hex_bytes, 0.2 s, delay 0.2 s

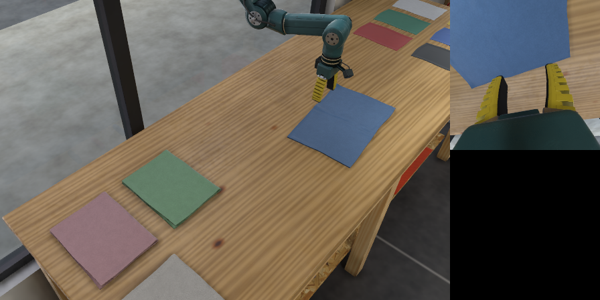R 341 892 1197, -1 100 1, -66 0 -75, 73. Base. Camera 1026, -1 70 72, 100 1 0

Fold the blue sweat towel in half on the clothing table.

8EC97C94E8078017D4615800800800
